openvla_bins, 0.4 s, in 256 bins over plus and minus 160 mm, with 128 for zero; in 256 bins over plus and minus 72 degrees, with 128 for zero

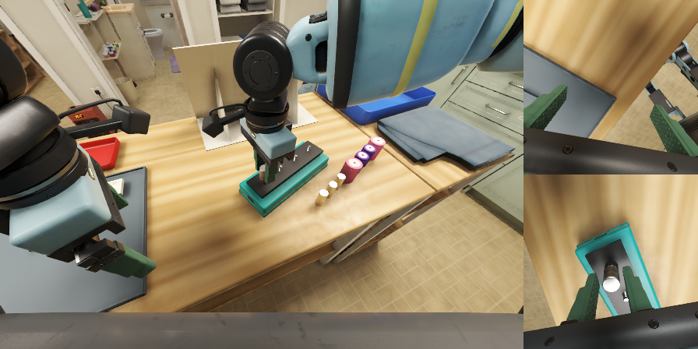R 7 -7 377, 0 64 77, -50 -67 56, 32. L -185 79 241, 0 64 77, 66 58 -47, 110. Base. Head 0 51. Camera 383, 0 -63 -77

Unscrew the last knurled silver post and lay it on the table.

128 133 134 128 128 128 74 128 128 128 128 128 128 255 128 128 128 128 128
